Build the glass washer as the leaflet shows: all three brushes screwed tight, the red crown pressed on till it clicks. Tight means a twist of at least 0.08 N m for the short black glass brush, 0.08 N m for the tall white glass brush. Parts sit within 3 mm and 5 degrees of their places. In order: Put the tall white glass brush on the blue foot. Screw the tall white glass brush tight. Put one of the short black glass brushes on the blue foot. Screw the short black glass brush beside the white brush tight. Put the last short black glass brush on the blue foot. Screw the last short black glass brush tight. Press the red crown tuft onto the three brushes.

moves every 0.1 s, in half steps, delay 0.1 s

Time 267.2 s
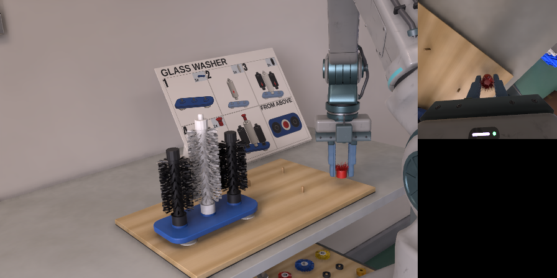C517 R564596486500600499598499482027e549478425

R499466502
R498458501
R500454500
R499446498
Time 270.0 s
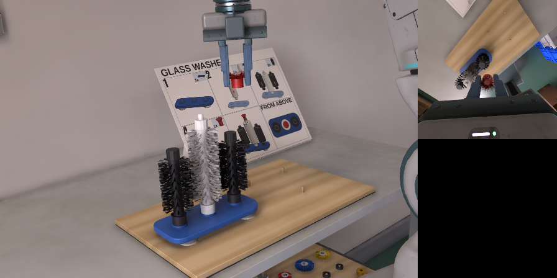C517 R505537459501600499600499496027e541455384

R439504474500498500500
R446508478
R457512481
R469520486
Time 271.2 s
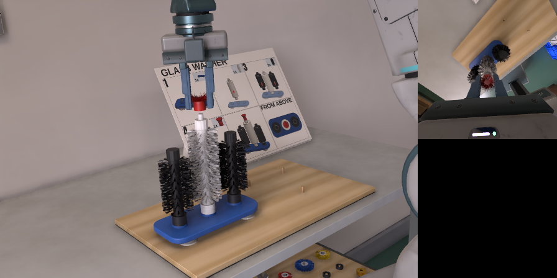C517 R491545453501600498600499497027e536457385

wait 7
R501502498
R501504498
R499504498
R500504500
R500506500
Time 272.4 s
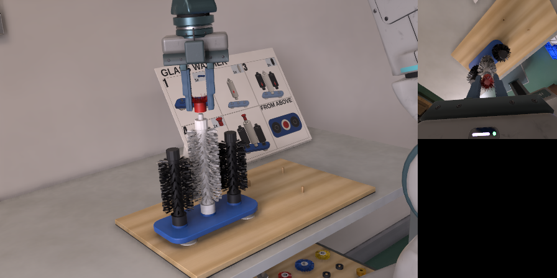C517 R491546452501600499600499497027e536457385

hold
R500504500
hold
hold
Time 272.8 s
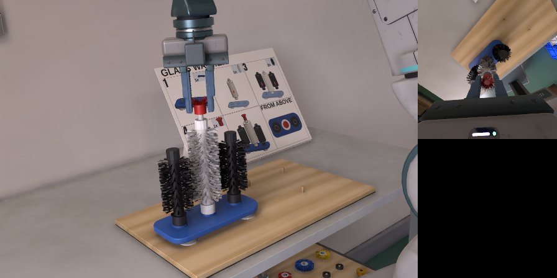C517 R491547452501600499600499497027e536457385

R502502499
hold
R500502500
R500502500
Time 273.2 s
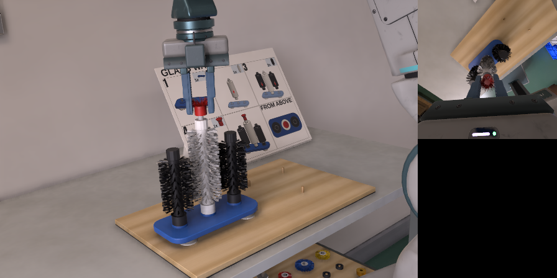C517 R491547452500600499600499497027e536457385

hold
R500502500
R499504498
hold
R501502498
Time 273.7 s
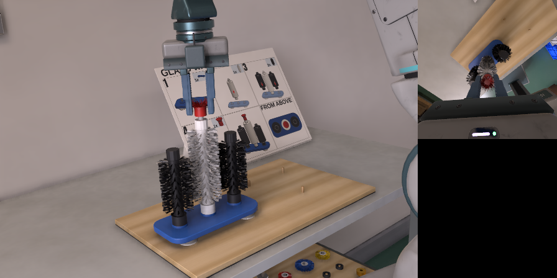C517 R491548452501600499600499497027e535457385

R502502499
R502504499
hold
hold
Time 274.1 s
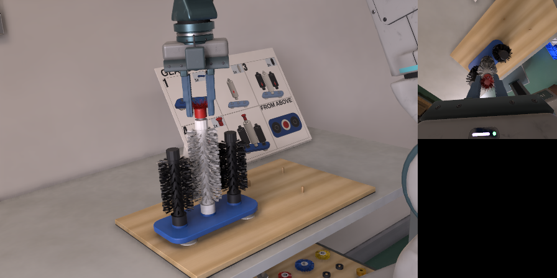C517 R491548452500600499600500497027e535457385

R502502499
R502504499
hold
hold
R502502499
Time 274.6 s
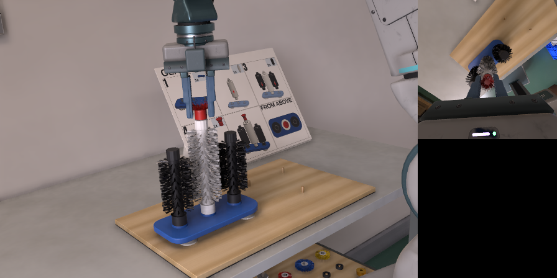C517 R491549452500600499600500497027e535457385

hold
R500504500
hold
R500500500
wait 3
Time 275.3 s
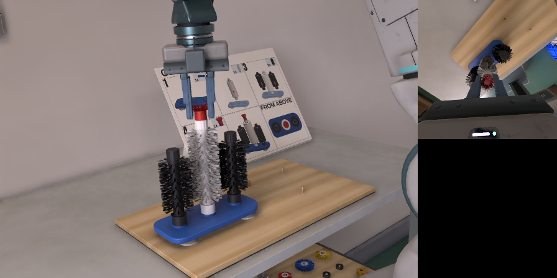C517 R491549452500600498600499497027e535457386

R502498499
hold
hold
hold
R502500499
hold
R502502499
hold
hold
hold
R502504499
hold
hold
hold
hold
hold
hold
hold
hold
hold
R502502499
hold
hold
R502500499
R502498499
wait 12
R502498499500500500533
hold
hold
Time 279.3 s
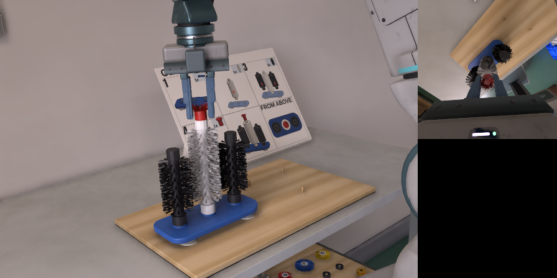C517 R491549452500600498600499497047e535457386

hold
hold
hold
R500494500
R500488500
